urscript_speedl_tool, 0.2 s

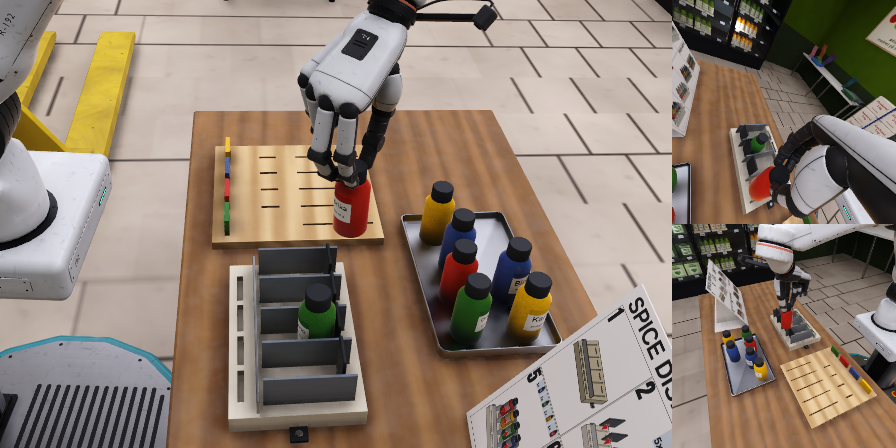R 60 555 772, 1 100 -2, -65 -1 -76, 25, tips 21 42 176, 34 88 178, 9 88 178, -15 61 79, -31 60 72. Base. Camera 1644, 4 65 76, 100 -6 0

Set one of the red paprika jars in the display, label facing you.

speedl(in_tool([-0.047, 0.077, 0.007, -0.01, -0.03, 0.61]), a=5)
rq_move(236)
set_thumb([0.000, 0.000, 0.000])
set_index([0.000, 0.000, 0.000])
set_middle([0.000, 0.000, 0.000])
set_ring([0.000, 0.000, 0.000])
set_little([0.000, 0.000, 0.000])
set_base([0.000, 0.000, 0.00])
